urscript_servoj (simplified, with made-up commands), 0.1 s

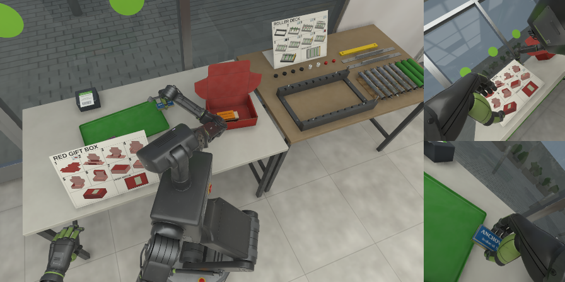R joints -26 47 51 115 33 -89 38, 287 -615 97, 1 -2 -100, 55 -83 2, 41, tips 16 18 124, 21 74 125, 4 74 125, -12 74 122, -27 70 109. L joints 21 52 10 114 126 -82 -43, 357 217 283, 8 -61 -79, -10 78 -62, 51, tips 15 -14 124, 21 -79 125, 4 -80 125, -12 -80 122, -28 -82 109. Torso joints 376. Base. Camera -135 397 1319, 8 -55 -83, -99 -17 2
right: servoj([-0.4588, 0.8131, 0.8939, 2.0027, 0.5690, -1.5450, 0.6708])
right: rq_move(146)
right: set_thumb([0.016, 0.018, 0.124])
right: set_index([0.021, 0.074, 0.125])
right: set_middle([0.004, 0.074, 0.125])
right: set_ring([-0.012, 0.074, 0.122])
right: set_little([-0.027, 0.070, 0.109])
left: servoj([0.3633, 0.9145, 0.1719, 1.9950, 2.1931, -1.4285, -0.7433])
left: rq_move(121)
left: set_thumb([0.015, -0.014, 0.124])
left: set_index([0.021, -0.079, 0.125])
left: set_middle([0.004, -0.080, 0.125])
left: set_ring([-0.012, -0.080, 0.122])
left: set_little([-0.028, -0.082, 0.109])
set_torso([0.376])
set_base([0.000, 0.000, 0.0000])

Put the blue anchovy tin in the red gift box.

right: servoj([-0.5700, 0.6767, 1.0847, 2.1367, 0.5994, -1.6004, 0.5939])
right: rq_move(186)
right: set_thumb([0.017, 0.036, 0.121])
right: set_index([0.021, 0.064, 0.124])
right: set_middle([0.004, 0.067, 0.124])
right: set_ring([-0.012, 0.073, 0.121])
left: rq_move(120)
set_base([0.000, 0.000, -0.0002])
